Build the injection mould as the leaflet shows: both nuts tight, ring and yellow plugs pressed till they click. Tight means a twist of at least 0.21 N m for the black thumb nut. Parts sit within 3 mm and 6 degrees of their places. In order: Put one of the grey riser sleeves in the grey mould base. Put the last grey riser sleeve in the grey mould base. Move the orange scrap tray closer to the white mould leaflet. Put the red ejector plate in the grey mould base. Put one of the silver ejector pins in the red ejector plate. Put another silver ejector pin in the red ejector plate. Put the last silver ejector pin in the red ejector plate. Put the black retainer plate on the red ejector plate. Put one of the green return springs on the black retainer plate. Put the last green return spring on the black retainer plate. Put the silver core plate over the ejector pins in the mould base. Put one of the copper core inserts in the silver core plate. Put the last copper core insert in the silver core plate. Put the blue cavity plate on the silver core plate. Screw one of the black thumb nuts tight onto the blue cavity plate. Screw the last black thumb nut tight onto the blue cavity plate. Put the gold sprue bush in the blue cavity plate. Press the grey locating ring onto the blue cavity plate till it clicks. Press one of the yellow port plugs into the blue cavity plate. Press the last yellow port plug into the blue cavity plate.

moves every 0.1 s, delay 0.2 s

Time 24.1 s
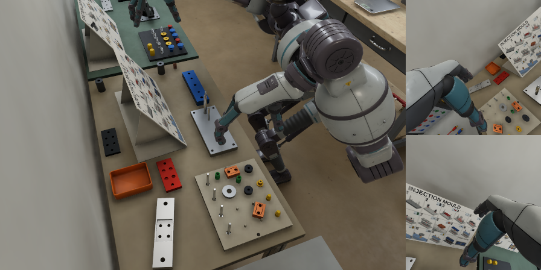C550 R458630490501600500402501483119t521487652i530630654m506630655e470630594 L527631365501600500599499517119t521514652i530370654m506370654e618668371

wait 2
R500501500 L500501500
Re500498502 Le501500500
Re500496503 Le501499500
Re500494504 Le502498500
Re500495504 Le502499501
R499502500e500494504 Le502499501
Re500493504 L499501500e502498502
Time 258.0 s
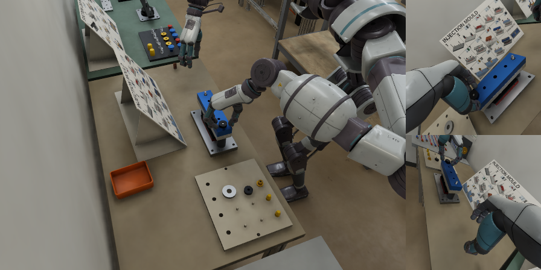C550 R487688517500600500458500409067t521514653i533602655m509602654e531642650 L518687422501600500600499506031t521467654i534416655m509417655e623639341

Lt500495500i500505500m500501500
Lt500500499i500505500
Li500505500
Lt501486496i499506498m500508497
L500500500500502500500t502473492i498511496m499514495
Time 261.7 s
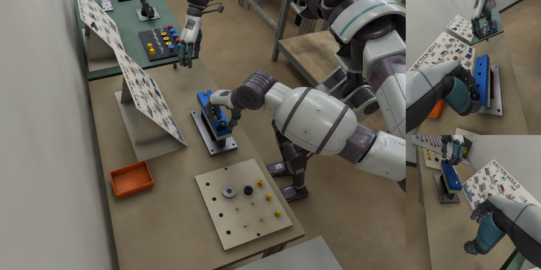C550 R486688517500600500458500409067t521514653i533602655m509602654e531642650 L517683422501600500575500434038t522471653i534413654m509413654e628637340

L518501451500502500500
L520511446500503500500
L520517446500503499500
L519518446500503499500
L519518446500503499500e532487504
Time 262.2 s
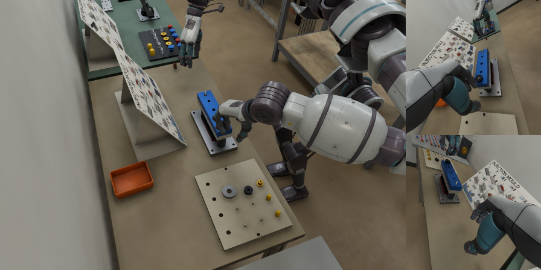C550 R487688517500600500458500409067t521514653i533602655m509602654e531642650 L526683400500600500572500431038t521471654i534413654m509413654e647630341

L519518447e528492504
L518520451499502500500e522493505
Re500497500 L516524458499502500500e515494504
L511530471
L504528484
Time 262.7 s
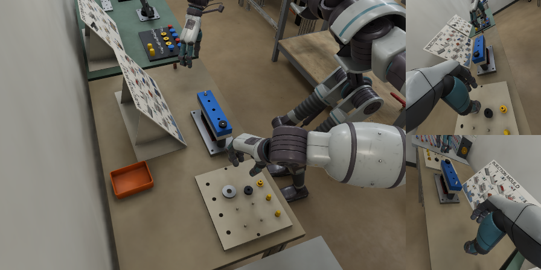C550 R487688517500600500458500409067t521514653i533602655m509602654e531642650 L536693375501600501569500428038t521471654i534413654m509413654e660625343

L502526494499501499500
L501518499
L500509500
hold
L500500500
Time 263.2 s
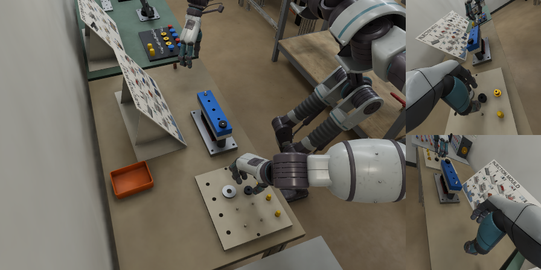C550 R486688517500600500458500409067t521514653i533602655m509602654e531641650 L537704371501600500568499427038t521471654i534413654m509413654e660625343

hold
hold
L503513503
L506525505500499501500t500497500i500501500m500502500
L506528505t500493500i500504500m500505500
L503520502i500508500m500508500
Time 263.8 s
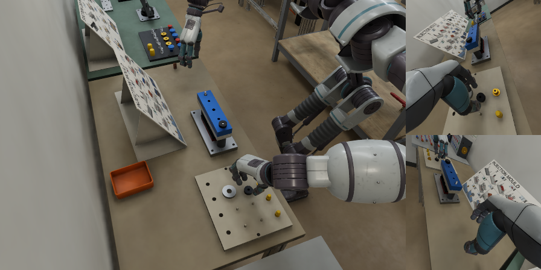C550 R487688518500600500458500409067t521514653i533602655m509602654e531641650 L538709372501600500568499427037t521471654i534413654m509413654e660625343

L500511501t500494500i500509500m500505500
Lt500495500i500504500m500505500
Lt500500499i500499500m500501500
Lt501487496i499504498m500506498
Lt502476492i498511497m500510496
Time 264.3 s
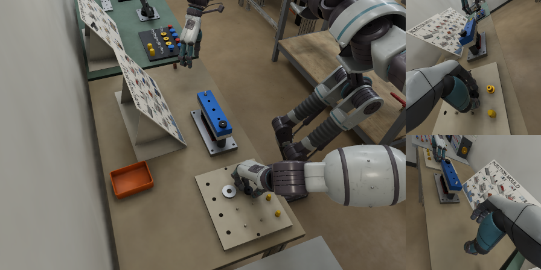C550 R487688518500600500458500409067t521514653i533602655m509602654e531641650 L539714373500600500569500427023t522464654i534420655m509420655e659626343

Lt501482495i499509498m500508497
Lt501481494i499510497m499510495
Lt501480493m499511495
Lt501480494i498511497
L500496499t501481494i498509497
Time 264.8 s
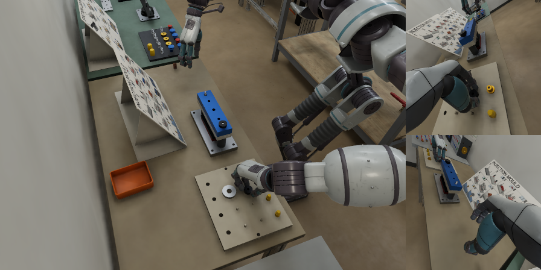C550 R487688518500600500458500409067t521514653i533602655m509602654e531641650 L539714373500600500569500427018t522460652i534422654m508421654e659626343

L500489500
L500483500m500510496
L501481500t500482495i498509498m500510497
L500484500
Lt500480494i498510497m500511496
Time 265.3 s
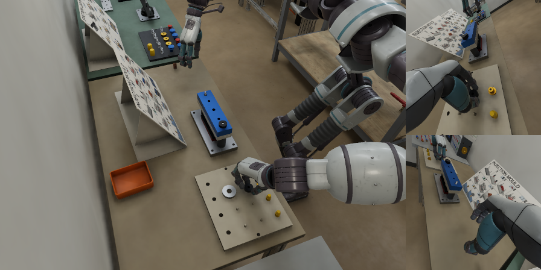C550 R487688518500600500458500409067t521514653i533602655m509602654e531641650 L539709372500600500569500427018t522461652i534422654m508421654e661624343

Lt501478493
hold
Lt501480493
L501497500t500482494i499509497m500510496
L500486500
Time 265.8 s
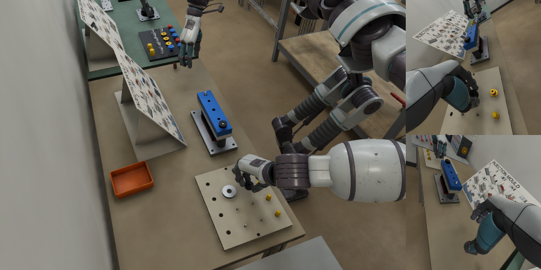C550 R486688517500600500458500409067t521514653i533602655m509602654e531641650 L538707372500600500569500427018t522461653i533422654m509421654e661624343

L499472501t500483495
L498457505500498500500i498508498
L497449512501496499500e506500501
L492451524500491500500
L486461535500487500500t500483495
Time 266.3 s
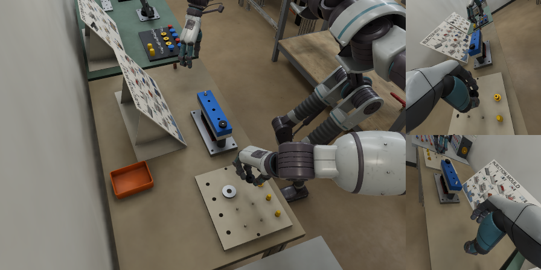C550 R487688517500600500458500409067t521514653i533602655m509602654e531641650 L538691374501600500571500429019t522461653i534422654m509421654e664623344

L482479546500484500500t500484495m500509496
L479490552500482501500
L479497555500480501500i499507497
L479497555501480502500
L480497556501480502500
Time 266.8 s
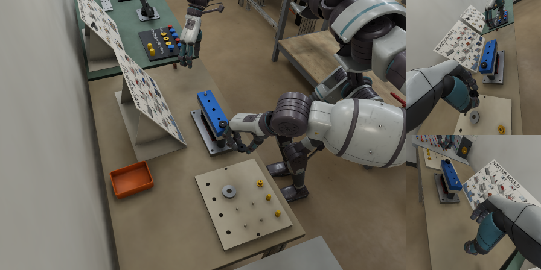C550 R486688518500600500458500409067t521514653i533602655m509602654e531641650 L529681396501600499588499452019t522461653i534422654m509422654e656626342

L480498556500480501500t500482494i498508498m500510496
L479498556500480501500t500480494i498509498m499511496
L478498555500480501500t501479493i498510497
L478498556500480502500e419529508
L479498556500481501500t500480493e411527516
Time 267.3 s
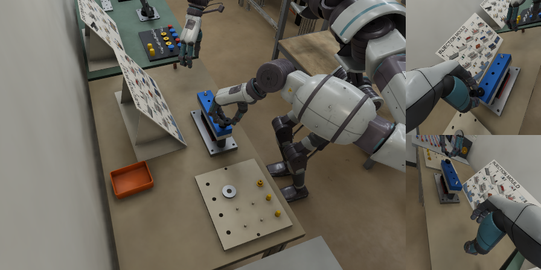C550 R487688517500600500458500409067t521514653i533602655m509602654e531641650 L519679423500600500599500485018t522461653i534422654m508422654e628638340

L480498555500481501500e408525524
L480499554499481500500t500481494i499509498e405523533
L481499552499482500500e410518539
L482500549499483500500e418514543
L485503541499485500500e434511539
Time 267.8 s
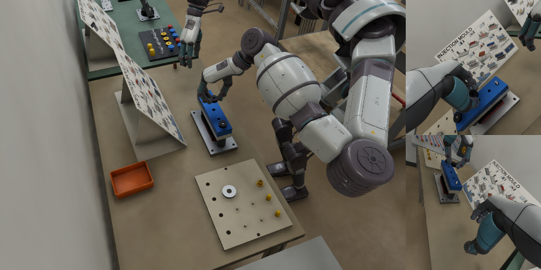C550 R486688517500600500458500409067t521514653i533602655m509602654e531641650 L508678450498600500598502518018t521461653i534423654m508422654e584649352

L489506533499488500500t500483495i498508497m500510496e449504534
L493509521499493500500t500484495i498507497e469496521
L496509512499496500500t500485495m501509496e484493510
L499507504e494495503
Lt500482495i499508498m500510496
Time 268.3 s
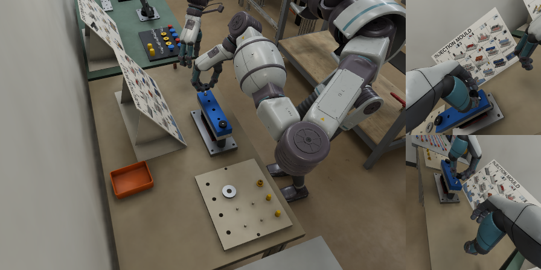C550 R486688518500600500458500409067t521514653i533602655m509602654e531641650 L502681464498600499594503535019t521461653i534423654m508422654e562650366

Lt501479494i499509498m499511496
Lt501478493i498510497m499512495
Lt501479493
Lt501481494i498509497m500511495
Lt500483495i499508498m500510496
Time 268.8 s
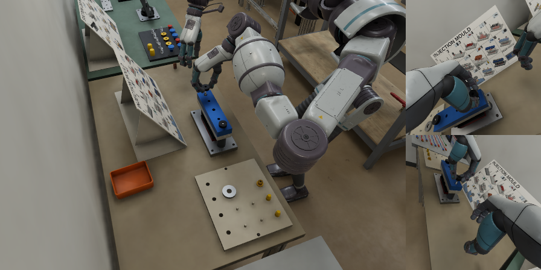C550 R487688518500600500458500409067t521514653i533602655m509602654e531642650 L502682464498600498593503536018t521461653i534423654m508422654e561650366

hold
hold
L499503499t500484495m500509496
L499506498t500487496i498506498m500508497
L499508499t499491498i499504499m501506498
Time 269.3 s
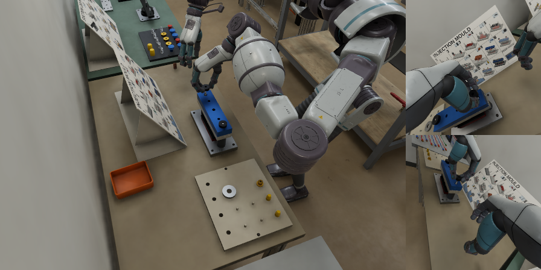C550 R487688518500600500458500409067t521514653i533602655m509602654e531642650 L502682464498600498593503536018t521461653i534423654m508422654e561650366

L500508499500500501500
L500508500
L500508500t500490497
Li499503499m500505498
Lt500491498
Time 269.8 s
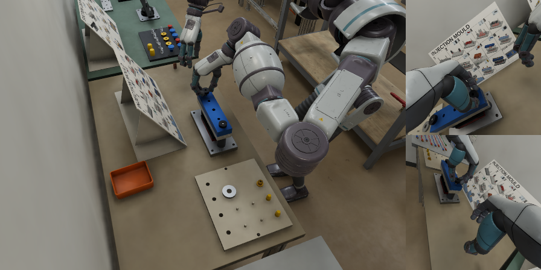C550 R487688517500600500458500409067t521514653i533602655m509602654e531642650 L502686464497600498593503536020t521462653i534423654m509421655e562652366

Lt501490497i499504498m500507497
Lt501489497
Lt501486496i499506498m499508497
L500501500500510500500t502480494i498509498m499511496
L500501500500529500500t503477493i498510497m499512495e532492476
L501501498500545500500t502489497i499504499m500506498
L501501497500552500500t501500500i500499500m501499500e552486467
